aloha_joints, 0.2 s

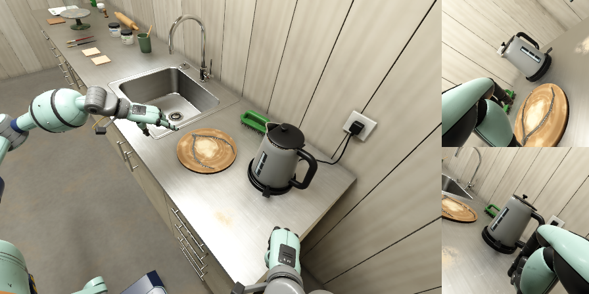R joints 95 61 -90 117 -118 40 -139, 585 -168 120, 30 23 -92, 80 46 38, 0, tips 21 44 81, 18 48 124, 6 44 74, -10 40 66. L joints 57 75 -39 117 76 -56 -5, 557 332 148, 42 6 -91, -72 63 -29, 65, tips 17 7 125, 15 -102 125, 6 -44 74, -10 -40 66. Torso joints 351. Camera 325 -222 697, 47 49 -73, 77 -64 6
[0.999, 1.305, -0.678, 2.036, 1.320, -0.972, -0.082, 0.68, 0.017, 0.007, 0.125, 0.015, -0.102, 0.125, 0.006, -0.044, 0.074, -0.010, -0.040, 0.066, 1.661, 1.071, -1.572, 2.037, -2.059, 0.692, -2.428, 0.00, 0.021, 0.044, 0.081, 0.018, 0.048, 0.124, 0.006, 0.044, 0.074, -0.010, 0.040, 0.066, 0.351]

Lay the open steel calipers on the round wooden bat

[1.000, 1.305, -0.678, 2.033, 1.325, -0.973, -0.086, 0.74, 0.015, 0.012, 0.123, 0.015, -0.106, 0.123, 0.006, -0.044, 0.074, -0.010, -0.040, 0.066, 1.661, 1.071, -1.571, 2.038, -2.061, 0.693, -2.427, 0.00, 0.022, 0.045, 0.080, 0.017, 0.048, 0.124, 0.006, 0.044, 0.075, -0.010, 0.040, 0.066, 0.351]
